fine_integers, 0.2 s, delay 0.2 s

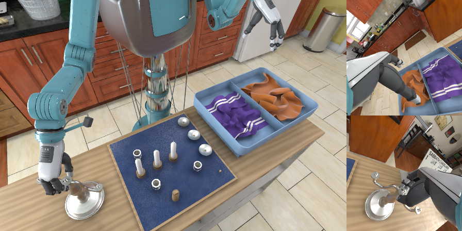R 336 -619 169, 2 -1 -100, 65 -76 2, 20, tips 15 30 124, 23 65 125, 6 66 125. L 448 126 372, 0 0 -100, -100 0 0, 96, tips 15 12 123, 21 -106 124, 4 -106 125. Base. Camera 702 -559 713, -46 46 -75, 69 72 2
33586,-61893,16904,29315,10880,247,2027,1510,3001,12377,2331,6472,12518,569,6582,12489,44810,12634,37180,-22215,22214,2,9600,1515,1197,12310,2122,-10566,12424,410,-10619,12530,0,0,0

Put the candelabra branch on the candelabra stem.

33564,-61850,16413,29310,10875,253,474,1797,5658,11326,2114,5068,12043,571,5176,11890,44802,12648,37182,-22215,22213,0,9600,1515,1197,12310,2122,-10566,12424,410,-10619,12530,0,4,1
